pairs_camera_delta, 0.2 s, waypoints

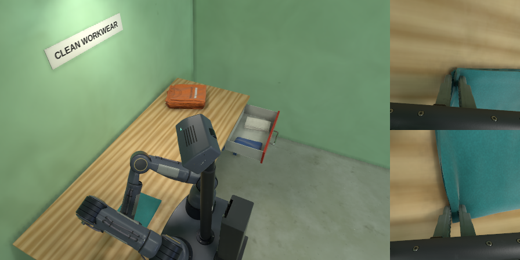R -319 585 1387, 8 60 80, 37 -76 53, 13. L -482 542 1435, 8 59 80, 36 -77 53, 11. Base. Camera 2184, -1 -73 -68

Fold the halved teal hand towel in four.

R: position x=+1 y=+0 z=+3 rotation rx=+0.7 ry=+0.3 rz=-0.2 grip=-6 | L: position x=+2 y=+0 z=+3 rotation rx=-0.1 ry=+0.1 rz=-0.1 grip=-4 | base forward=+0 left=+0 turn_left=+0.0
